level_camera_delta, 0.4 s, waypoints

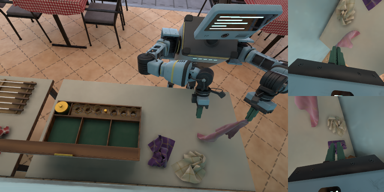R 325 703 305, 8 85 -53, -19 -51 -84, 8. L 561 668 278, -6 89 -46, -32 41 85, 2. Base. Camera 1022, 5 86 50, 100 -6 0

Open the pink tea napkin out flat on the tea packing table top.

R504517511495507491508 L497487504504472513499 B500500500
